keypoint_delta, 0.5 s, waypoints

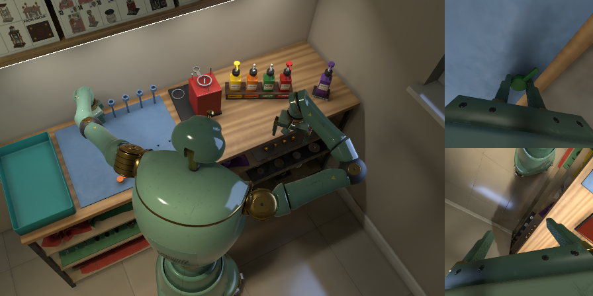R 311 1265 898, 0 100 0, -94 0 33, 110. L -544 1627 1240, 15 98 14, -65 0 76, 30. Base. Camera 2451, 3 83 55, 100 -4 0

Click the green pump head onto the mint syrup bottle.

R500500500500500499500500500 L500470494520500479480500525 B500500500
